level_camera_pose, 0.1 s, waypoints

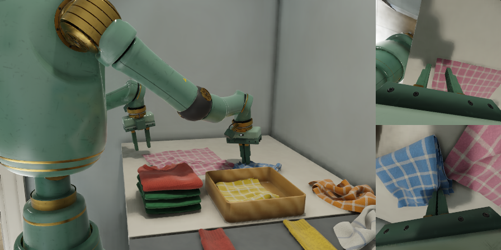R 206 401 1126, 15 99 8, -89 10 44, 2. L -168 379 1225, 11 99 9, 93 -14 33, 36. Base. Camera 1222, 0 24 97, 100 -1 0
R552600531515599508411510544002 L458595556511599509593486533036 B500500500

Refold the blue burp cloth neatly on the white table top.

R551598531516598508411510544000 L458595556511599509593487533036
